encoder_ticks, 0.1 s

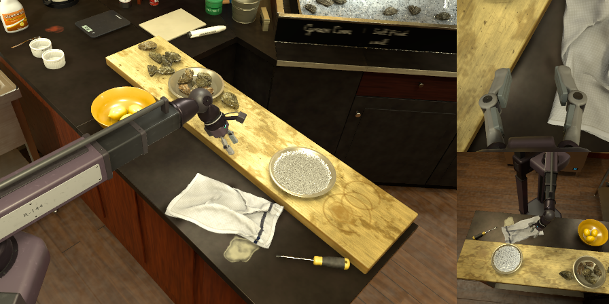R joints 44 97 102 -30 -72 -117, 512 -583 115, -11 -55 -83, -98 21 -1, 41. Torso joints 777. Camera -454 -525 1093, 69 -3 -72, 2 -100 6
2554,97,102,1708,1227,715,41,777

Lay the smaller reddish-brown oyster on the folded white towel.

2546,99,104,1711,1216,725,41,777
